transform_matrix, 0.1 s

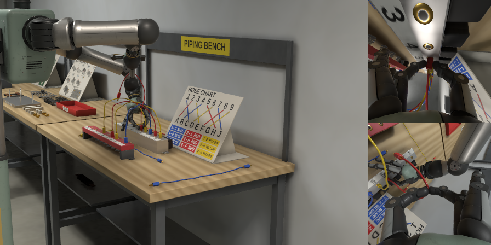R 561 90 336, 29 71 -64, 24 59 77, 0, tips 0 -11 129, 23 89 140, 0 4 131, -23 78 145. L 598 73 79, -12 -63 -77, 99 -12 -5, 9, tips 0 14 144, 23 -85 142, 0 -12 146, -23 -83 143. Base. Camera -489 -2064 608, 52 83 -21, 85 -53 0
right matrix: -0.926 0.244 0.289 0.561 0.378 0.593 0.711 0.090 0.002 0.767 -0.641 0.336; gripper: 0.000; thumb: 0.000 -0.011 0.129; index: 0.023 0.089 0.140; middle: 0.000 0.004 0.131; ring: -0.023 0.078 0.145
left matrix: 0.064 0.991 -0.118 0.598 0.770 -0.124 -0.626 0.073 -0.635 -0.051 -0.771 0.079; gripper: 0.009; thumb: 0.000 0.014 0.144; index: 0.023 -0.085 0.142; middle: 0.000 -0.012 0.146; ring: -0.023 -0.083 0.143
base: 0.000 0.000 0.000

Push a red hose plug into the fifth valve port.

right matrix: -0.926 0.244 0.289 0.561 0.378 0.593 0.711 0.090 0.002 0.767 -0.642 0.336; thumb: 0.000 -0.006 0.126; middle: 0.000 -0.002 0.127
left matrix: 0.064 0.991 -0.118 0.598 0.770 -0.124 -0.626 0.073 -0.635 -0.051 -0.771 0.078; gripper: 0.010; thumb: 0.000 0.015 0.144; index: 0.023 -0.087 0.141; middle: 0.000 -0.013 0.146; ring: -0.023 -0.086 0.141
